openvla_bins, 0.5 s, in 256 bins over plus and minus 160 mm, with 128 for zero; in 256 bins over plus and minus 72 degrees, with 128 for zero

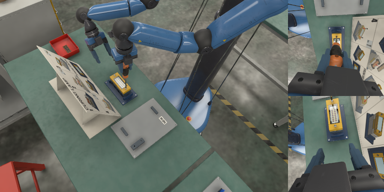R -210 -205 1095, 33 79 53, -76 55 -35, 68. L -83 -125 914, -5 47 88, -90 36 -24, 31. Base. Camera 1824, 5 -48 -88

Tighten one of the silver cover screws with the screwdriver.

128 128 128 128 128 128 184 128 127 127 128 128 128 1 128 128 128
